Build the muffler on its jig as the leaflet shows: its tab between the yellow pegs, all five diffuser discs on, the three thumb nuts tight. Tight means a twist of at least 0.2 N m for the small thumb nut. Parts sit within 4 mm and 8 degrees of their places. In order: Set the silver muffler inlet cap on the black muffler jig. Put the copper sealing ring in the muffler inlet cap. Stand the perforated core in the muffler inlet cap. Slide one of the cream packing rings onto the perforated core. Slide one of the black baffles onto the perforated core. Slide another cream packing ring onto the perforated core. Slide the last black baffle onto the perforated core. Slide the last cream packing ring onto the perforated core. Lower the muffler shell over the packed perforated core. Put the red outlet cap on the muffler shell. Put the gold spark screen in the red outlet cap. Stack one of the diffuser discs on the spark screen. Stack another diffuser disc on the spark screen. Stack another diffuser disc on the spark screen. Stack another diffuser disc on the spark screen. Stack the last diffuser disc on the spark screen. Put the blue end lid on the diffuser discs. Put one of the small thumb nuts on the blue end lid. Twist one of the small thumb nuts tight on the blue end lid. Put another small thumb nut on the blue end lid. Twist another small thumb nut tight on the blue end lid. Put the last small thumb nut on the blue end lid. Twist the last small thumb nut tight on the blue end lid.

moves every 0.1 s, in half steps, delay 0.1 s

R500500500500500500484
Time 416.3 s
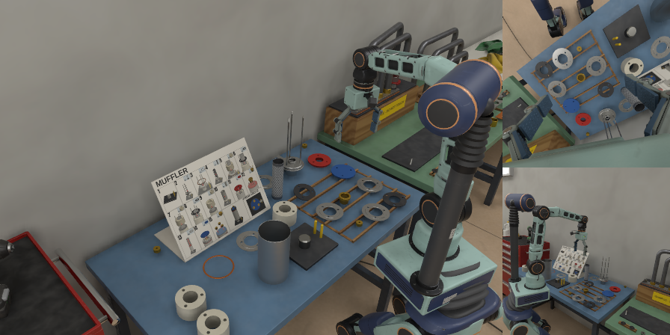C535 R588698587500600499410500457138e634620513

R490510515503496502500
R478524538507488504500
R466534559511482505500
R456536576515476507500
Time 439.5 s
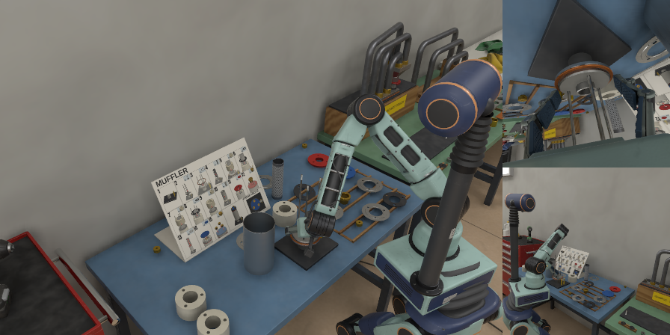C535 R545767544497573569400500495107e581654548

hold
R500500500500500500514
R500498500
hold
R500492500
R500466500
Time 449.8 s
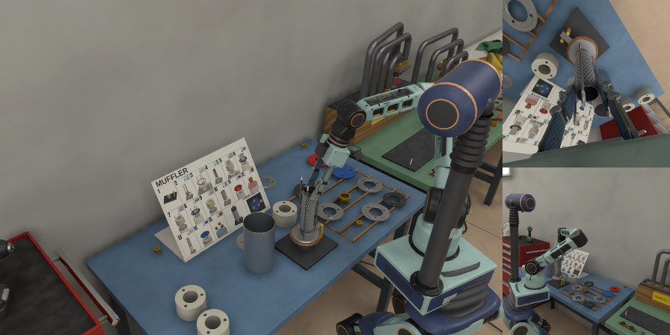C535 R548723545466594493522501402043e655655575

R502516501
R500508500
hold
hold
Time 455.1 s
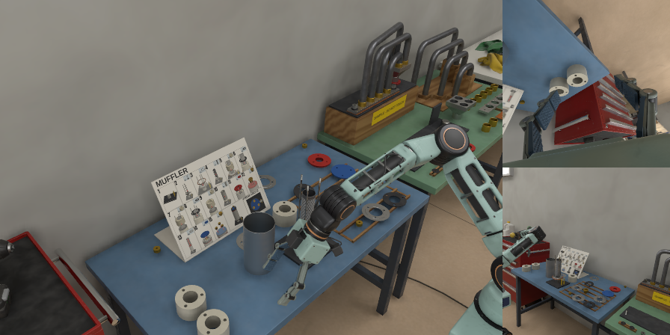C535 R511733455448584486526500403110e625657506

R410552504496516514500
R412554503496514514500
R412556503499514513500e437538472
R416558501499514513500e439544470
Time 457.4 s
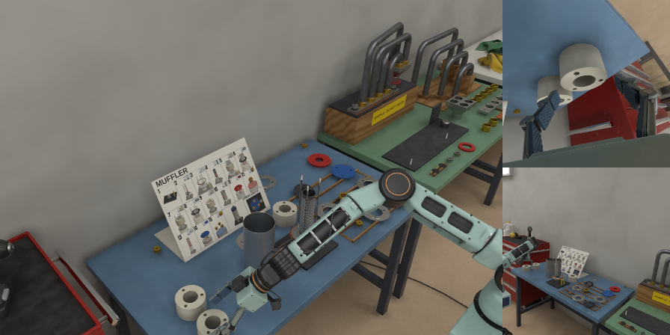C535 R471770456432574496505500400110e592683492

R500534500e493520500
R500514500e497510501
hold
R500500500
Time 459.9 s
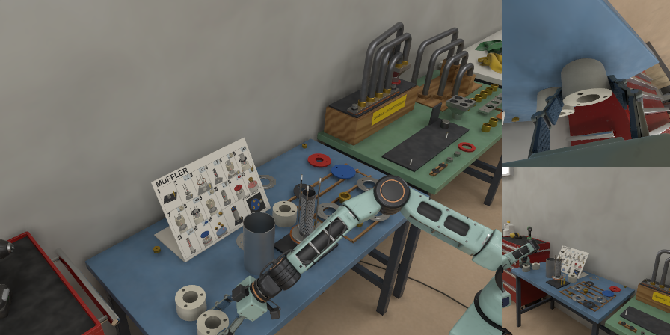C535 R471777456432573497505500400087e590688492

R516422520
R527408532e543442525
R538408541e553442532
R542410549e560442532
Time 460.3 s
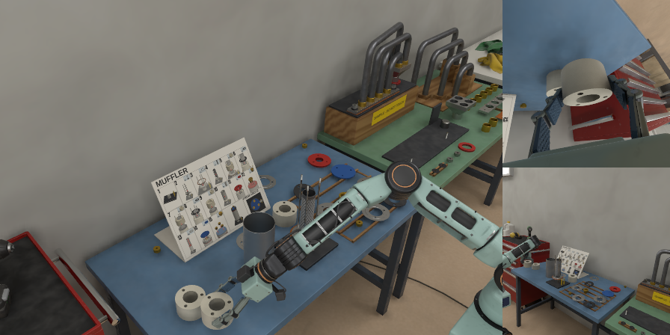C535 R475760462431573497505500400087e596678495

R545414553e565448532
R546416554e567456533
R548420555e567462533
R549420560e569468533
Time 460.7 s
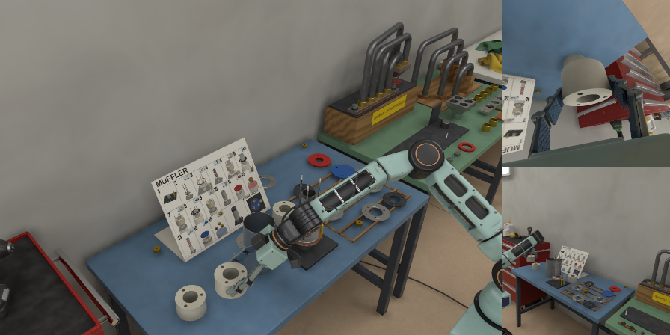C535 R485742473431573497505500400087e611666503

R551424561e570474531
R551428561e570480528
R554428564e571484527
R556432565e571492527
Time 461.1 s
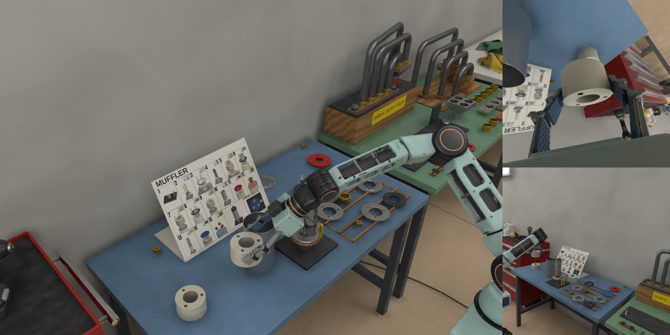C535 R497725486431573497505500400087e627660509

R555432566e569496526
R555434569e566498523
R557436570e565502521
R559438571e562504519
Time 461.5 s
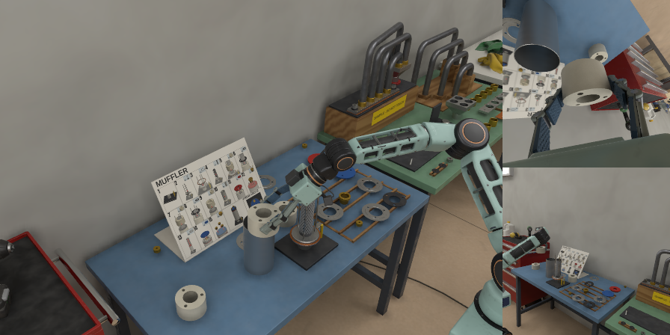C535 R509710501431573496505500400087e642658515

R560442572501500498500e558508516
R563444576e557510515
R564448577e555512514
R563452576e550512511
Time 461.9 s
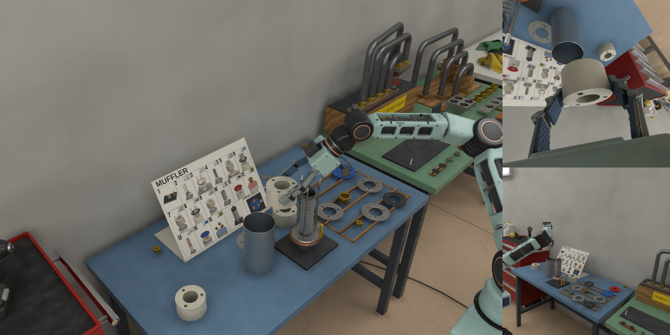C535 R523698516432573497506501400087e656659518

R566456578e548514510
R567460581e544516509
R564470577e537516509
R559480571
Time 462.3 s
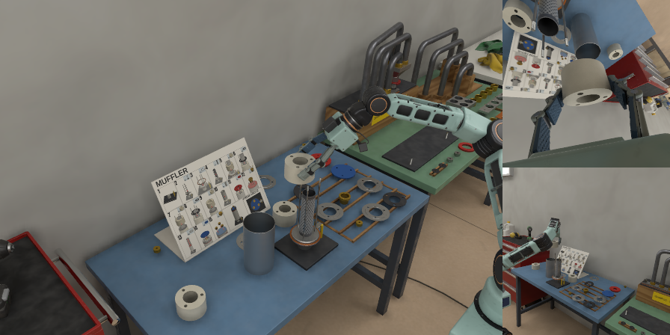C535 R537688533432573497506501400087e666662520

R546490558
R530502538
R516512520
R506514506
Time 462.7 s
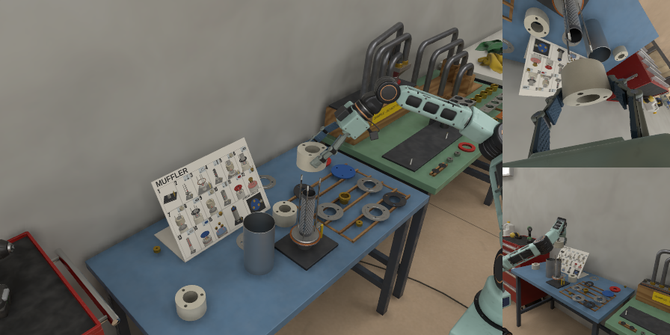C535 R546687544432573496506500400087e673665522

R500512500
hold
hold
hold
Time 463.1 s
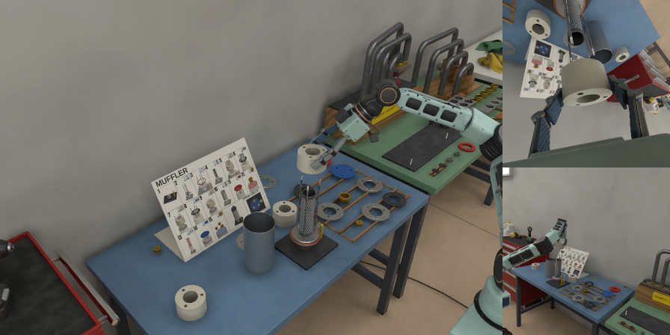C535 R546689544432573497506501400087e674666522

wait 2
R501528503499500502500
R501554503e517530514
R501558503499500502500
R500542500
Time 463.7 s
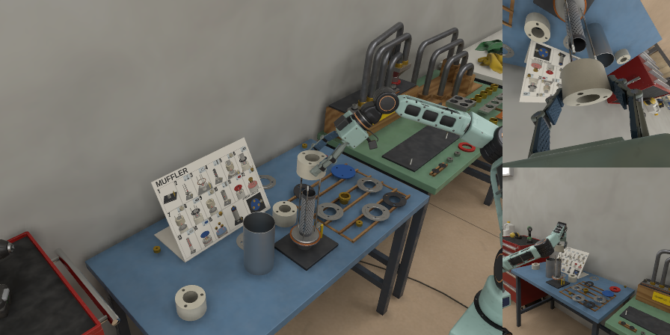C535 R546697544431572496506500400087e675669524

R501532498
R500528500
R500542500
R500556500
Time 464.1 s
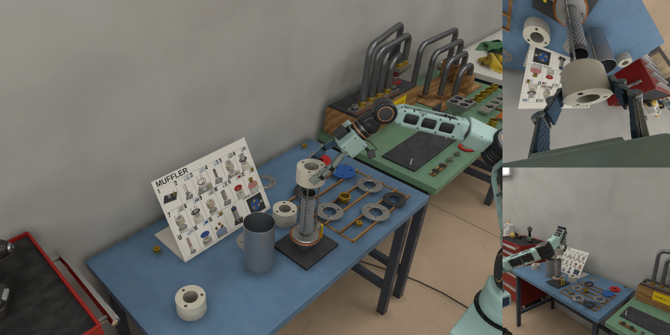C535 R546704544431572496506500400087e677672525

R502554501e511526509
R502544501
R500538500
R500540500
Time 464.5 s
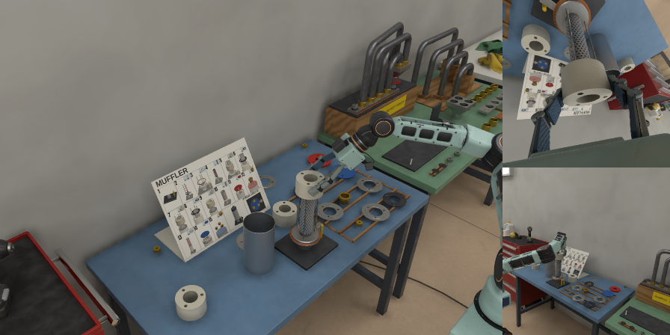C535 R546715544431572496505500400087e679677527

R502560501
R502578501e507536512
R500590500
R499594502
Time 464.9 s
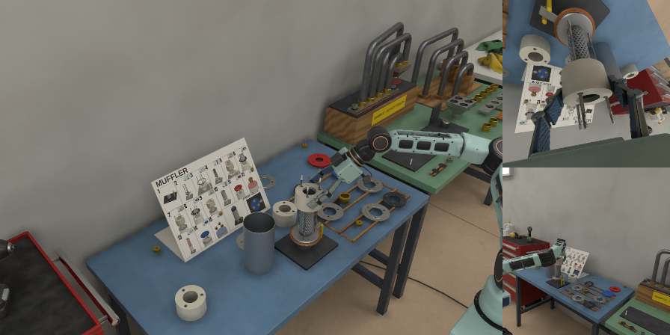C535 R546730544431572496506500400087e680682528

R502596501
R502592501e502544511
R502582501e501542510
R502566501
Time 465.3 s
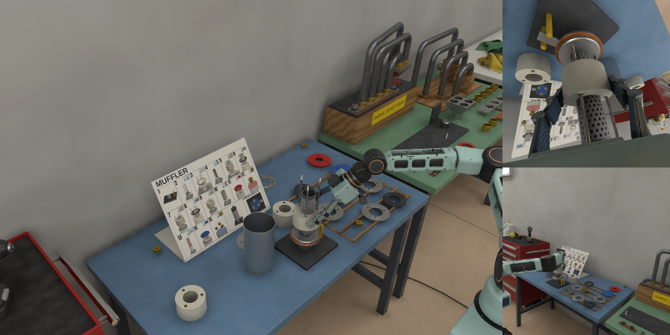C535 R546750544431572496506500400087e680690531

R502546501
R502528501
R500512500
hold
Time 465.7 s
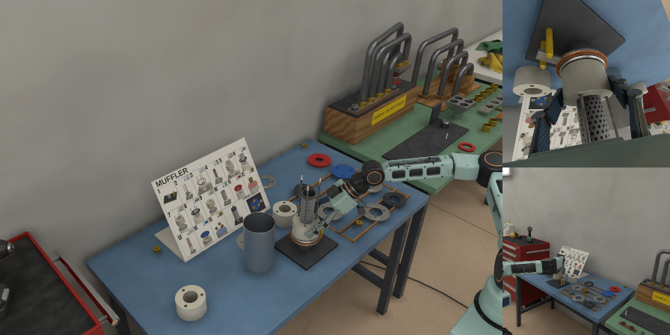C535 R546759544431572496506500400087e680695532

hold
R500500500
R500500500500500500522
R500498500
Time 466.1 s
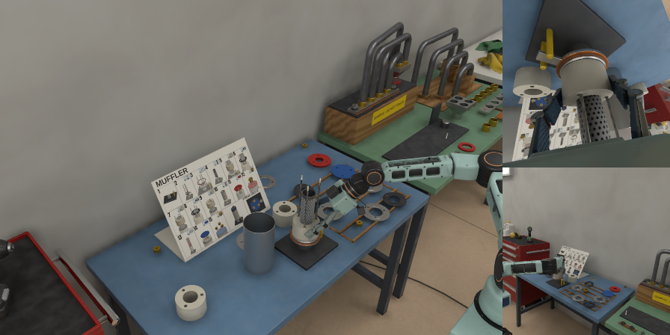C535 R546759544431572496505500400089e680695532

hold
R500496500
R512494503
R542488505
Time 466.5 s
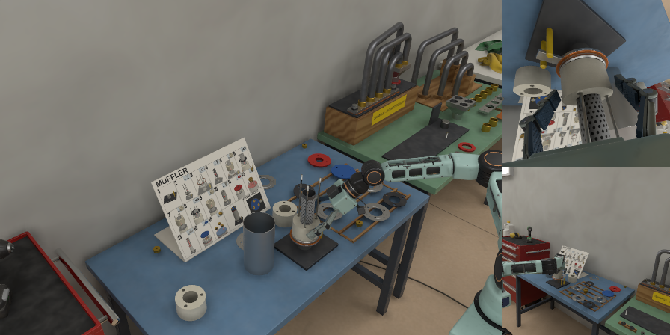C535 R546759544431572496505500400110e680695532

R572482511
R591478521500504500500e586500474
R599480531500506500500e592508469
R601486539498508499500e587510465
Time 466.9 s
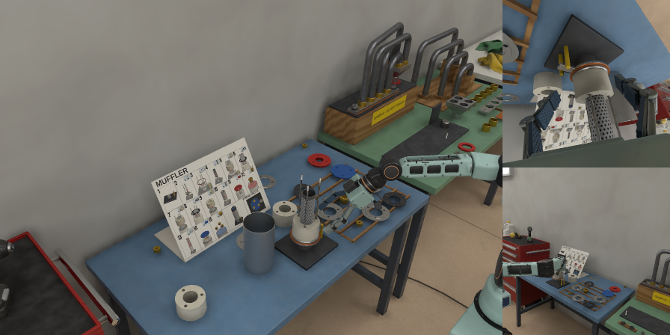C535 R563755548431572498503500400110e693694528

R597494546498510499500e578514464
R596500555498510499500e567520467
R592506560500510500500e559520467
R589512562500510500500e550524470
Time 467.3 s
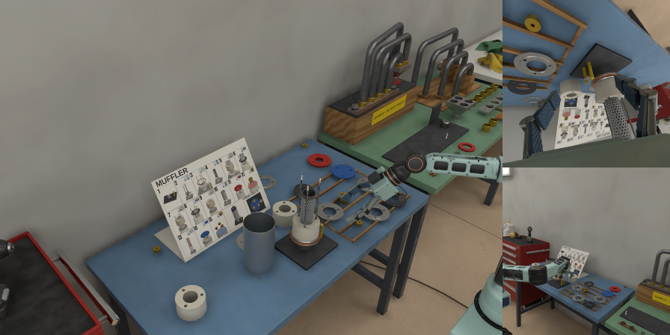C535 R584753558431572503496500400110e710697520

R586514565499510497500e540526476
R583514568499512497500
R581516569500512500500
R583518570500512500500e523524484
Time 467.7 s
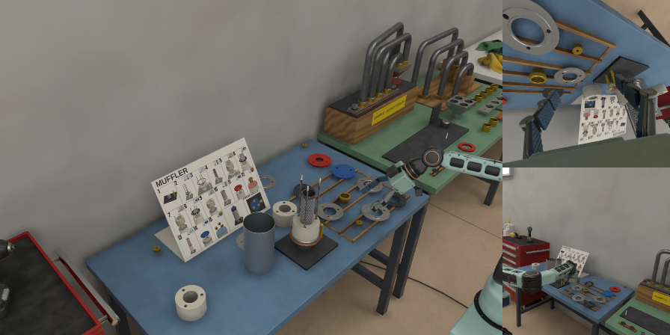C535 R603756573432572508488500401110e720702514

R581518569501512498500e519524486
R581518569501512498500e514522490
R581516569499512497500e507516493
R583516570499510497500
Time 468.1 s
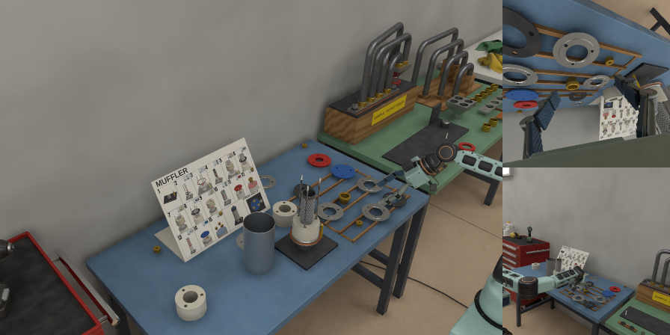C535 R621760588432572514479500402110e724708511

R582512565501510498500
R580506561500510500500
R573508552500508500500
R550504537501506498500
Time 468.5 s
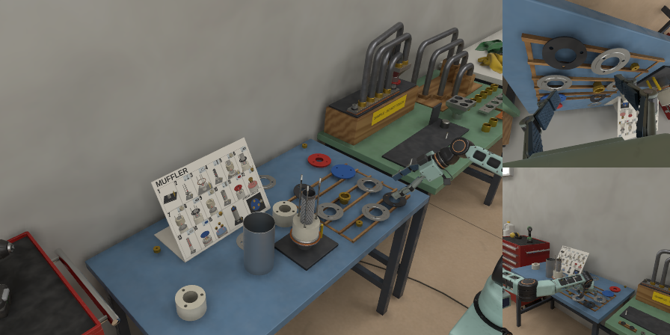C535 R639763602434573518473499404110e725710511

R531502522
hold
R502500501
hold
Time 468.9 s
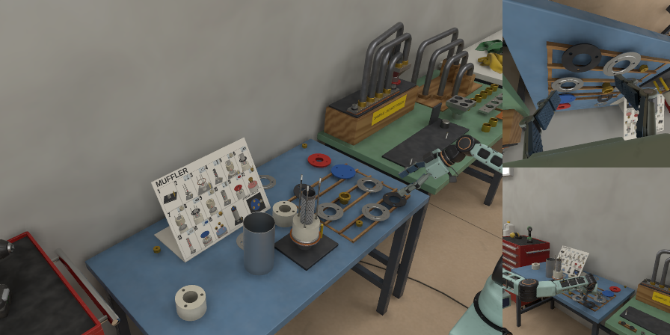C535 R645763606435573520471500404110e724711511

hold
hold
R492528502500500500497
R484556502
R484566502
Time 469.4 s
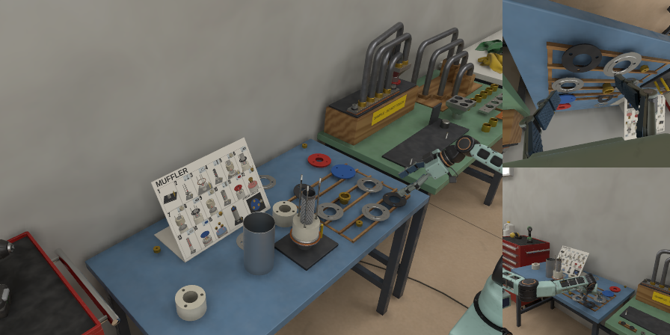C535 R645765606435573520471500404110e724712512

R493562500
R499546502
R500532500e497524501
R500514500
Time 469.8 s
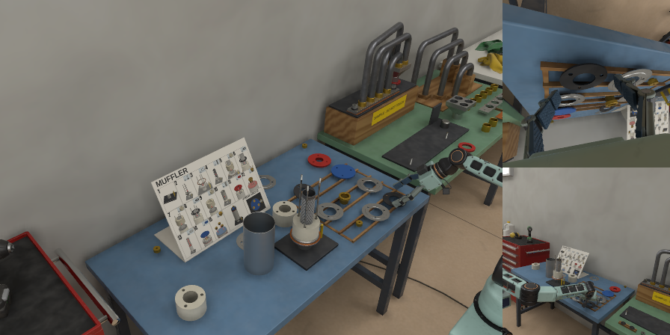C535 R642778607435573520471500404107e722718513

R500504500
hold
hold
R500500500500500500481
hold
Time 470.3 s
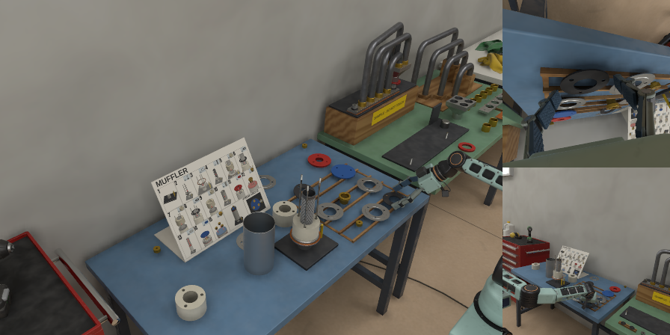C535 R642780607435573520471500404107e722720512

hold
hold
hold
hold
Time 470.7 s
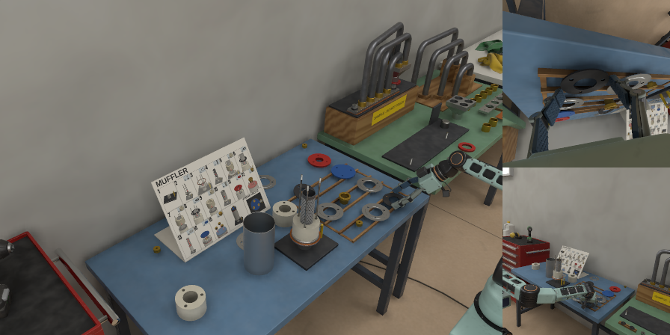C535 R643780606435573519471499404092e722720512

R493488503
R488456500503502499494
R477426488
R467410477e508450495
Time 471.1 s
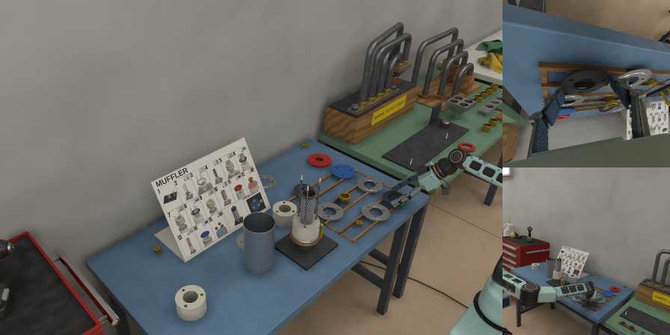C535 R641776606435573519471500404092e722717512

R455408471
R448412466
R441414462
R438418460
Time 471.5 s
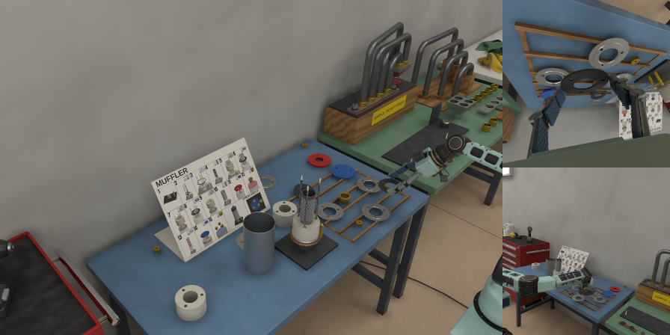C535 R632756600435574520470500404092e724704511

R436422459e488450500
R434424458e486454500
R434428458
R433430457
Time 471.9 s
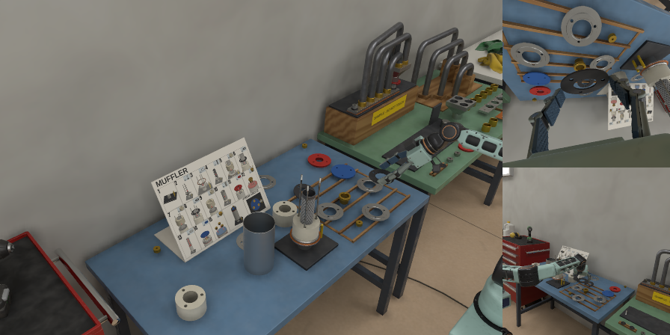C535 R618739591435574520470500404092e721691511

R431430453
R428432453e474452500
R426434452501500503500
R426436452
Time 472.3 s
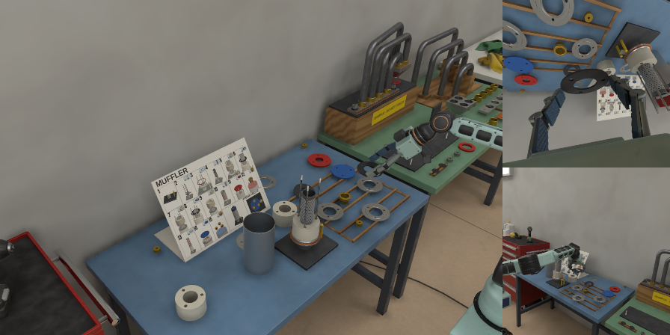C535 R603724581435574520470500404092e715679511

R425438450
R424442448
R421444449e452456500
R419446448e450460501
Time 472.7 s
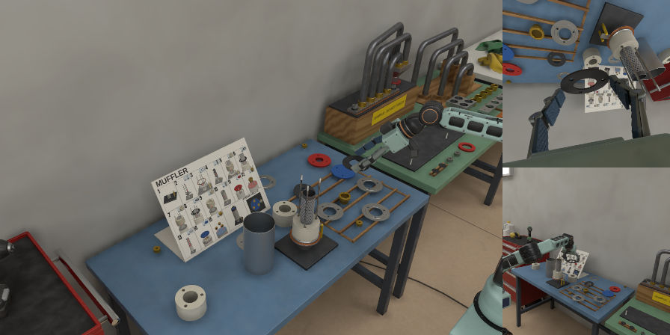C535 R587710570435573520470500405092e706667510

R419450448e446456499
R420454446e444456495
R417458444e441458493
R416464446e438462493
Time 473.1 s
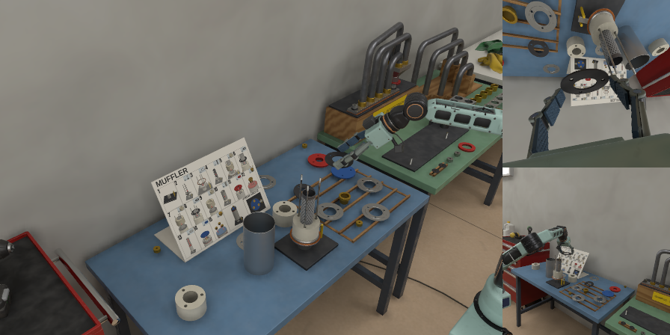C535 R569699559435573520470500405092e694657510

R419472448e439468491
R426480452e443474492
R441490462
R466502476
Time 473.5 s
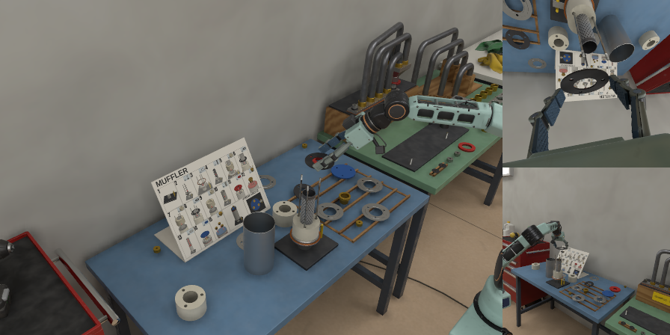C535 R551693547435573520470500405092e680650508

R484512487
R493514496
R498510499502498501500
hold
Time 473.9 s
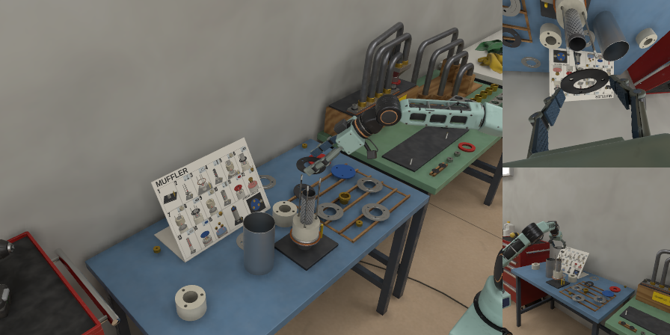C535 R546695544435573520470500405092e676648507

R502500501500500500500
hold
hold
hold
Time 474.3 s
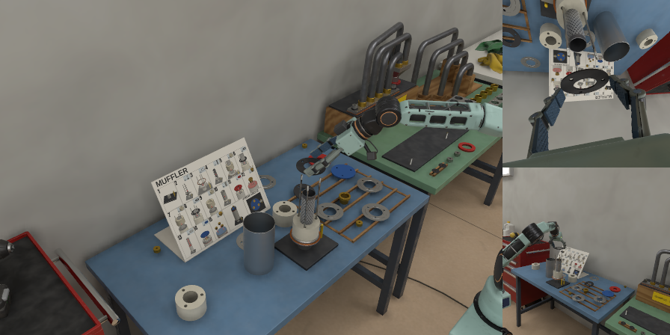C535 R546696544435573520471500404092e676648507

R501526498
R504550498497502501500
R503554499
R503540499
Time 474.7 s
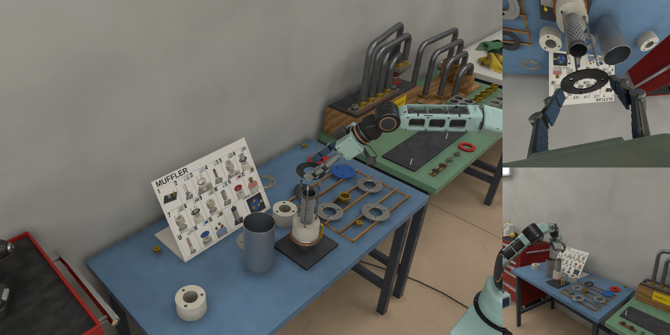C535 R546701544435573520470500405092e677649508

R501530498e500508507
R500526500e500508507
R500536500e497506508
R500550500e496506507
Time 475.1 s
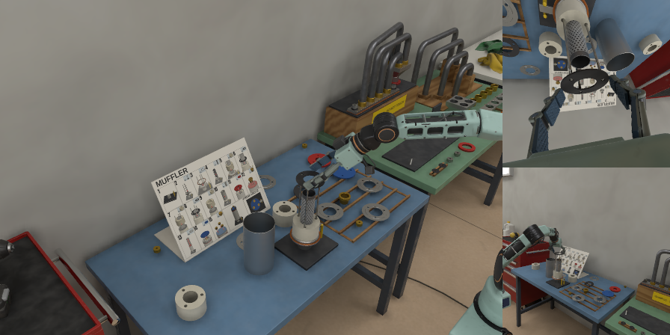C535 R546709544435573520470499405092e677650509

R500552500
R501546498
R501536498
R500534500
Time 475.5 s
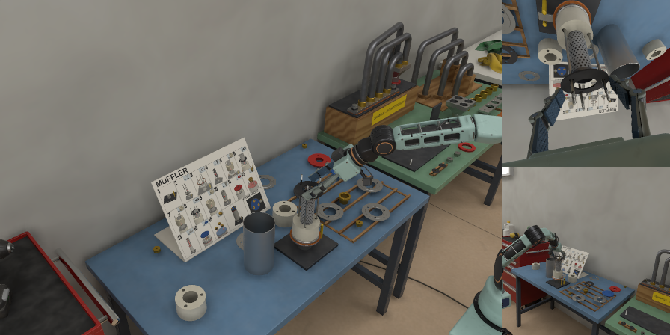C535 R546720544435573520470499405092e676651510

R500548500
R500566500e485508509
R500580500e479508510
R502584501e470504507
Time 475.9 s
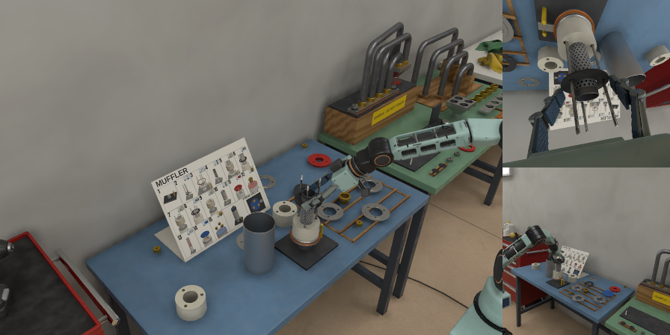C535 R546731544435573520470499405092e673652511

R501576498e466498502
R501560498e467496500
R501540498
R501526498
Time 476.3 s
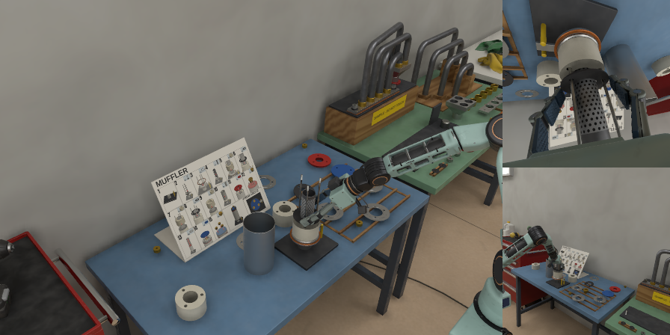C535 R546747544434573520470499405092e666653513

R501512498
hold
hold
hold
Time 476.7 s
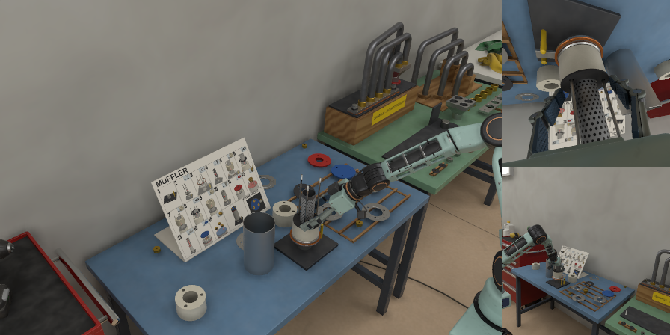C535 R546751544435573520470499405092e663652512

R500500500500500500518
R500498500
hold
R506496499
R530486491
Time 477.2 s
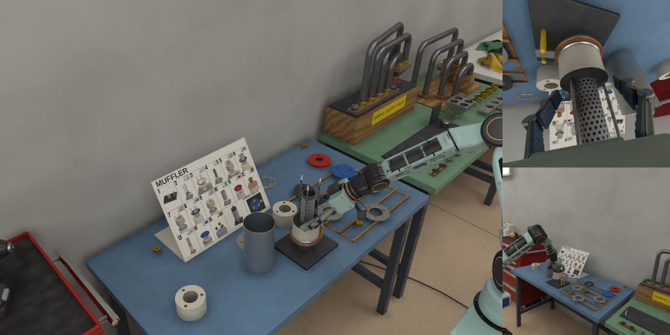C535 R546751543435573520470499405111e663652512

R556474476
R569458459500496500500
R564450441500494500500e589480462
R535448427500494500500e560476458
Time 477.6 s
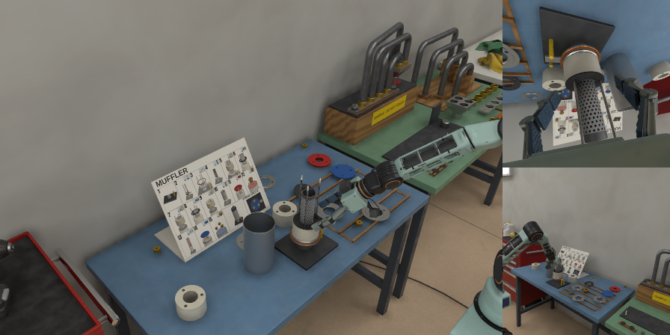C535 R556745538435573520471500404110e673646506

R496450414498492499500e519472460
R458460414498492499500e478470467
R433470419500492500500e448474478
R416480424500490500500e429480488
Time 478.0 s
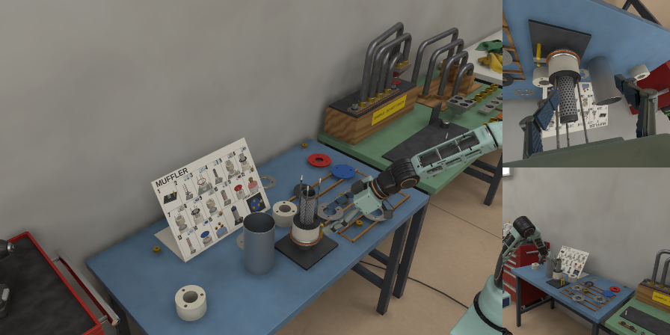C535 R558734522434573517475500403110e678639496

R411488435500490500500
R408492440499492502500
R403496444499492502500
R404502450500490500500e419522519
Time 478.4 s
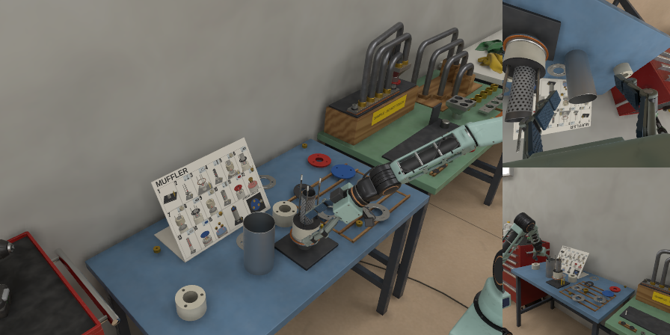C535 R538731507433573513481500402110e661636493

R400506452500490500500e417532525
R400510457499492502500e415536521
R400512457499492502500e413542517
R399518461502492501500e412548515
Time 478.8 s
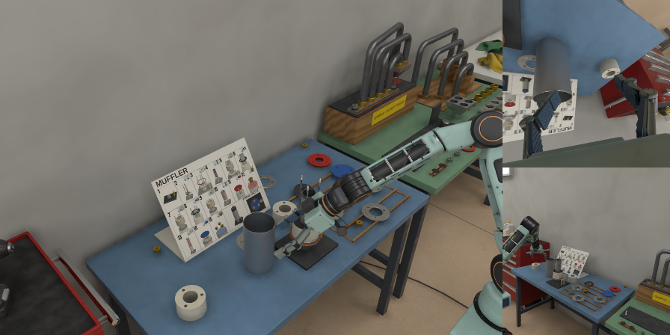C535 R516733496433573508488499401110e642642498

R401522465502492501500
R400526467501492503500
R399528468501492503500
R399534473501492503500
